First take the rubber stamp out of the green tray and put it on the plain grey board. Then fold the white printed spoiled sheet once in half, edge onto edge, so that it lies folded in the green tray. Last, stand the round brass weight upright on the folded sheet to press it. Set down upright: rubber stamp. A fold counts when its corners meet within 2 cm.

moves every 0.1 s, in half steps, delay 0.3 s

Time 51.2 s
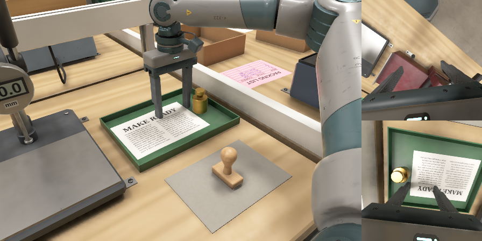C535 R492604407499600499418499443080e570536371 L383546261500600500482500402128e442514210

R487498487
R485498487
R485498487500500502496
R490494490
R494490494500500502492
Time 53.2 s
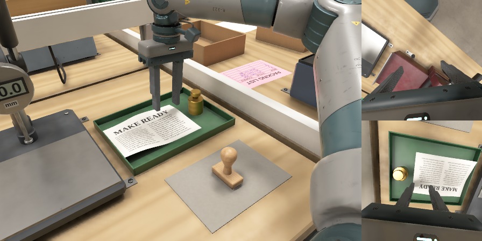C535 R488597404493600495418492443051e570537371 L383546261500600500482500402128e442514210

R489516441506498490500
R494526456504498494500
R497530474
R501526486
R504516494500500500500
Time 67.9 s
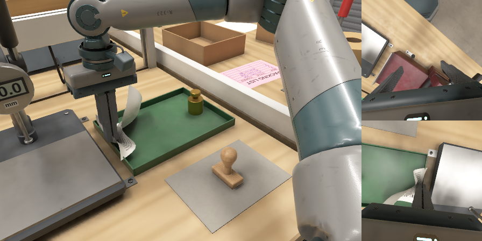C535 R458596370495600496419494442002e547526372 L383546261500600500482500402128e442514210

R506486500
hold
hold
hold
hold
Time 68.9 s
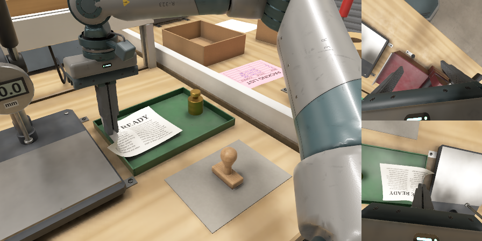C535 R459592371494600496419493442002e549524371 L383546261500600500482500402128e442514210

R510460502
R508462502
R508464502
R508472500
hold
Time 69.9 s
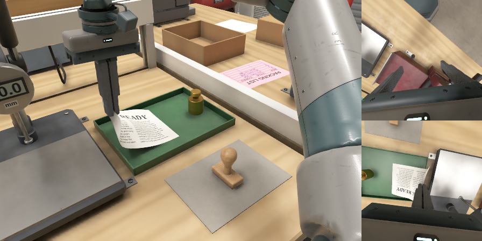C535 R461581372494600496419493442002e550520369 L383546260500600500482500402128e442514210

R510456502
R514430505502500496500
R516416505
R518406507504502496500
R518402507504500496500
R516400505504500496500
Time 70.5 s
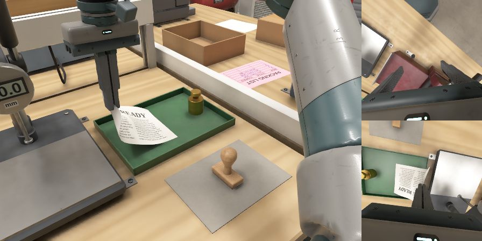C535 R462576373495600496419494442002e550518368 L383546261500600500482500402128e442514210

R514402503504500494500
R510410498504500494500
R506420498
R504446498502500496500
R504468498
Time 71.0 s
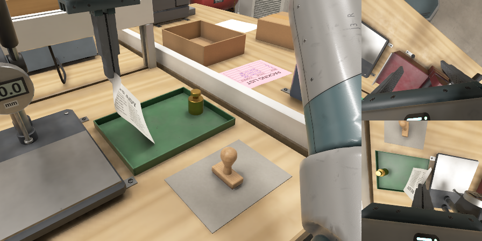C535 R465558375498600498419497442002e549508363 L383546260500600500482500402128e442514210

hold
R502494498
hold
hold
hold
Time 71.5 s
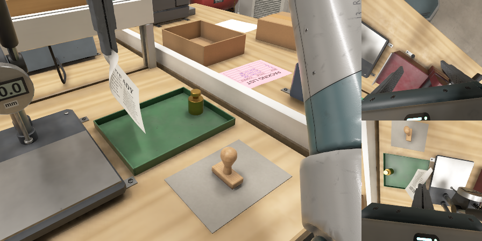C535 R465548375500600500419500442002e546502359 L383546260500600500482500402128e442514210

hold
hold
hold
hold
hold
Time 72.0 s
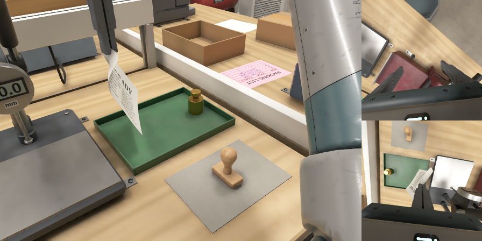C535 R465548375500600500419500442002e546502359 L383546260500600500482500402128e442514210

R518502509498500498500
R535504522494500496500e510502500
R554510538490500494500e518504499
R566510547488500491500e520506501 Le500508506
R574514551486500491500e520504499
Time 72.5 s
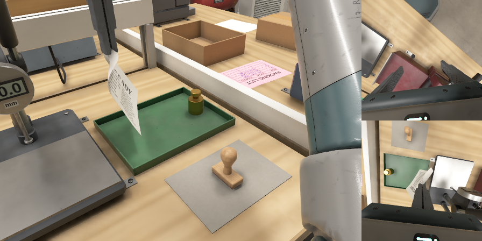C535 R466548375500600500419500442002e546502359 L383546260500600500482500402128e442514210

R574518551488500489500e518508503 Le498498496
R560536543490500492500e514516511
R539554530492500494500
R514572511
R490580494
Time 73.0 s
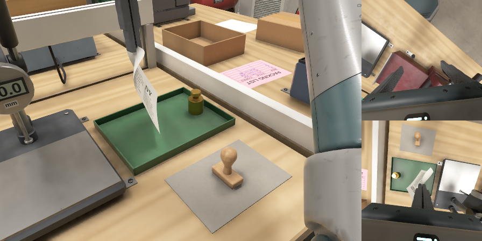C535 R477551384505600492419500442002e551503359 L383546261500600500482500402128e443515211

R473580481
R463578470
R456574464
R452572462
R454564464
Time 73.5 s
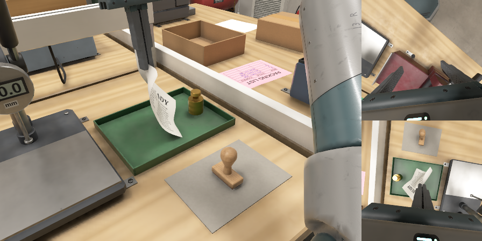C535 R480564387508599488419500442002e553509363 L383546261500600500482500402128e442514210

R459556468
R473536477
R487518485
hold
hold
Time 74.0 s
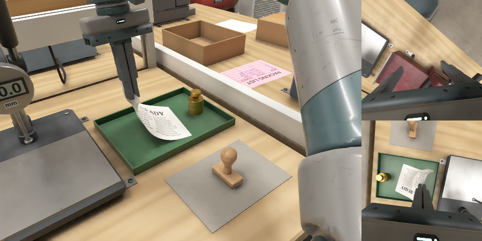C535 R471578381509599489419501442002e548512365 L383546261500600500482500402128e442514210

hold
hold
R504498500
R516500509496504508500
R529504517489506518500e555548518
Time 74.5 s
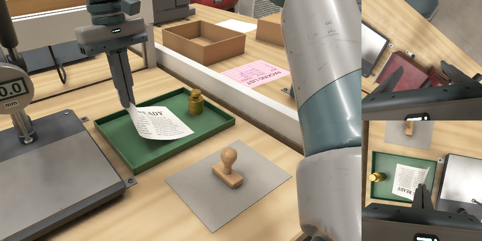C535 R469580379508599488419500442002e547513366 L383546261500600500482500402128e442514210

R543508528483510527500e581574526 Le498504502
R549514532479510531500e591578522
R551518534479510531500
R549522532481510529500
R547528530483510525500
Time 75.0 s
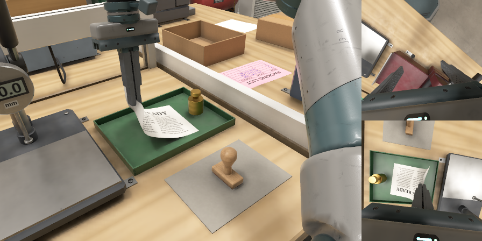C535 R473581382499598483417489445002e554519368 L383546261500600500482500402128e443515211

R547534530485510523500
R547534530485508521500
R543532526487508521500
R531522519
R520512511496504508500
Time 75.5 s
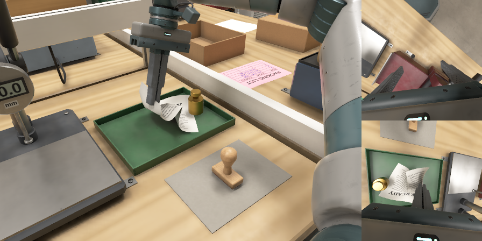C535 R482587389478593471418467454002e571531369 L383546260500600500482500402128e442514210

hold
hold
hold
hold
R491488488504498492500
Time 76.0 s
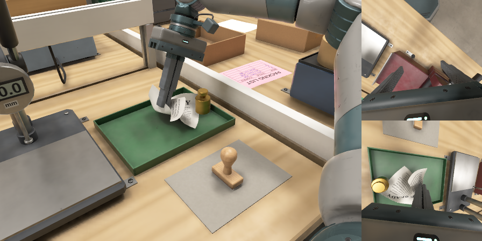C535 R487590392470589467420457458002e578534367 L383546260500600500482500402128e442514210

R479478479509494486500
R463468468513492479500
R456462464515490477500
R452462462517490475500
R452466460517490475500
R454472460519492473500e412460506
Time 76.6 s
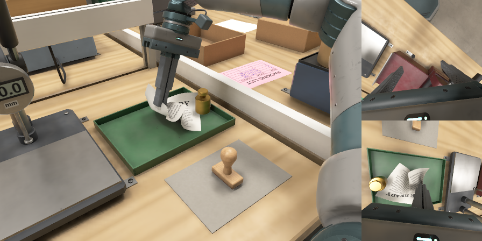C535 R484588390476592469419463455002e575533369 L383546261500600500482500402128e442514210

R454478460519492473500e408442496
R452482460519490473500
R452484462517490475500
R459488468513492481500
R475492477509494488500
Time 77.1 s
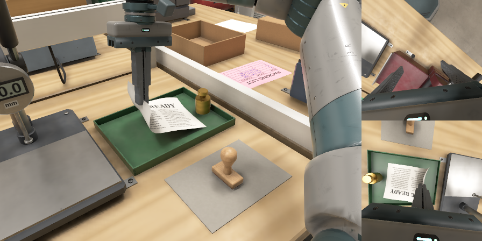C535 R475582383495598480417485447002e559527371 L383546261500600500482500402128e442514210

hold
hold
hold
hold
hold
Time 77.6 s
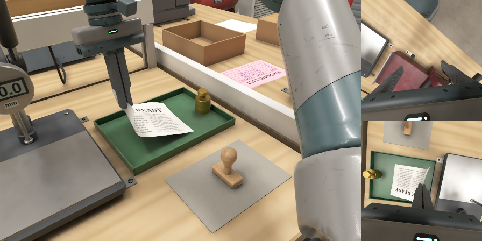C535 R468580378509599489419500442002e546515367 L383546260500600500482500402128e442514211

hold
R510476502502504502500
R518452507506508502500
R527418513510512504500
R535396518512516507500
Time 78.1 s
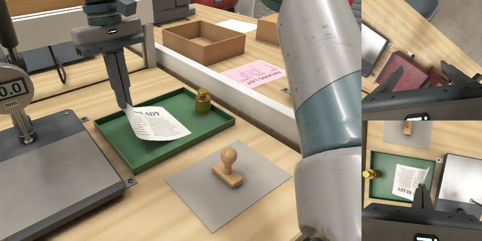C535 R468580378508599489419500442002e546515367 L383546260500600500482500402128e442514210

R541380520512518507500
R543376522514518507500
R541382520512518507500
R537396518512522507500e522440455
R526426511508546502500e510430446
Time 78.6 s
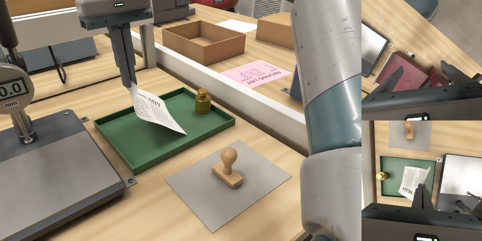C535 R472566381504600493414500448002e551511364 L383546261500600500482500402128e442514211

R516456505506578500500e502438452
R508480500504610500500
R504492498502630500500
R502496498500642500500
R502498498500646500500
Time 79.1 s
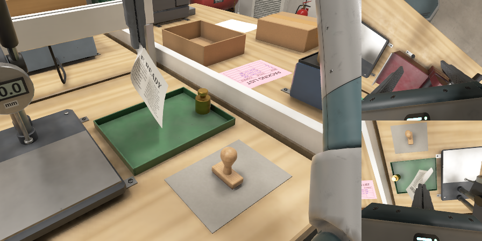C535 R478548384500600499405500469002e556500355 L383546260500600500482500402128e442514210

R502498496500650500500e474442447
R502498496502650500500
R502496496502646500500
R502496498502642500500
R502496498500640500500e477476473
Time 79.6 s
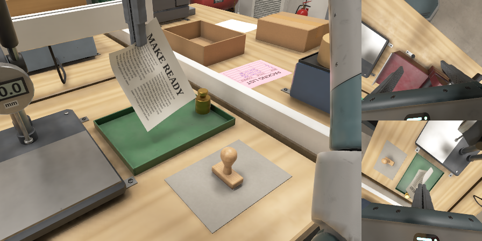C535 R478548384501600499424501565002e553487344 L383546261500600500482500402128e442514210

R502496500500638502500e487490487 Le500502500
R502498498500636502500e496502502
R502498498502636500500e494498500 Le498500498
R508504500502624502500e506502504
R518522507506600506500e530512509
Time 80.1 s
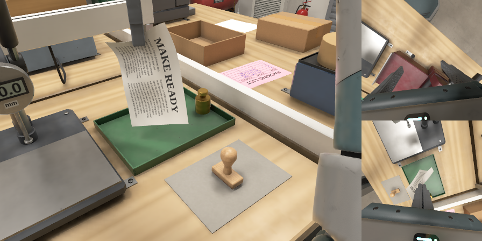C535 R478548384500600499499501600002e550482338 L383546260500600500482500402128e442515211

R529538513510574510500e555524518 Le500502500
R539550522513556513500e571532521
R547556526511542515500e585550534
R553562528503526518500e602582556 Le498502500
R555568530495512522500e611610569
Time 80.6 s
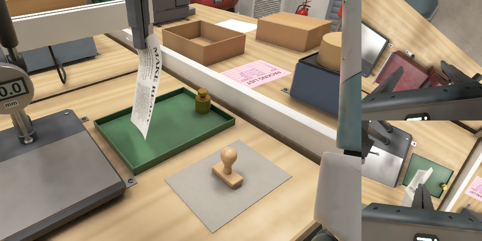C535 R480551386498600502569500573002e554483338 L383546260500600500482500402128e442515211

R559576535489502526500
R560578539487498527500
R562576539485496529500
R562570539483494531500
R562564537478494535500
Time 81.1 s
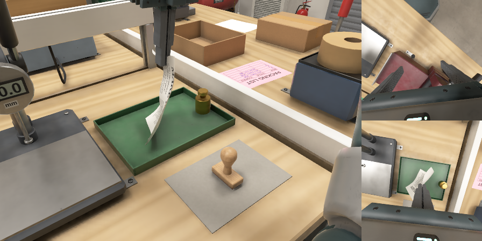C535 R490563392486599504580509559002e574498347 L383546260500600500482500402128e442515211

R558558537476494535500
R553550534477494533500
R541540526481494527500
R525524515
hold
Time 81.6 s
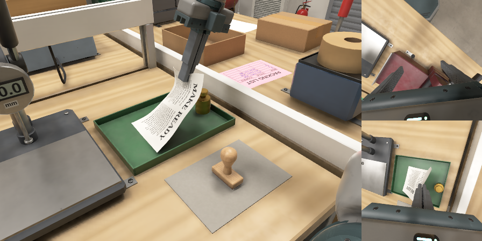C535 R502577400465593491574533558002e593519353 L383546260500600500482500402128e442515211

hold
R504498498
hold
hold
hold
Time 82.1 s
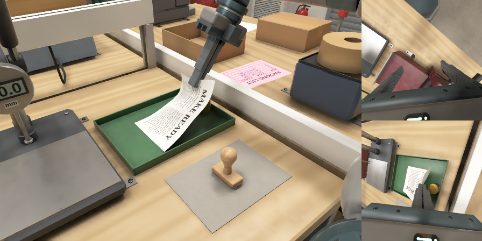C535 R507582403454587482568547557002e598528355 L383546260500600500482500402128e442515211

hold
R494498494
R488500491
R484502489
R484502489500502500518
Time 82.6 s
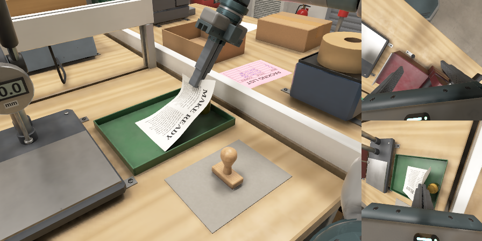C535 R507582403455587482568547557002e598528355 L383546260500600500482500402128e442515211

R488500491500502498500
R496496494502502496526
R504490498505502488500
R512484503507502478515
R520480507509502468500
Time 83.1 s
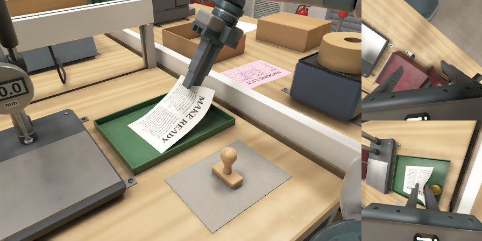C535 R504583402455588483568546556034e597528355 L383546260500600500482500402128e442515211

R524478511514504461510
R526478511516504457500
R526480511518504453500
R524484511518502453500
R520488509516502457500
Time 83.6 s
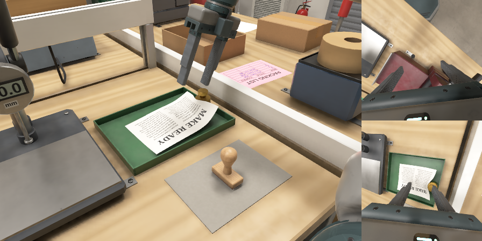C535 R507580404473596490577528557071e590518354 L383546260500600500482500402128e442515211

R514492507511500468500
R508496502
hold
R504496498502500498500
hold
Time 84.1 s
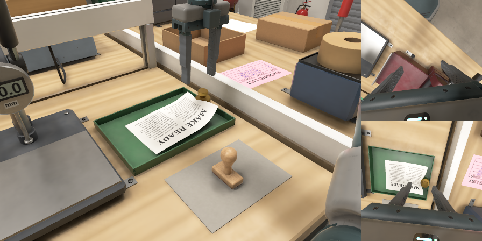C535 R510578406498600499581502558071e580508354 L383546260500600500482500402128e442515211

hold
R502516498500500500496
R506536500500500500493
R508558500
R508568502
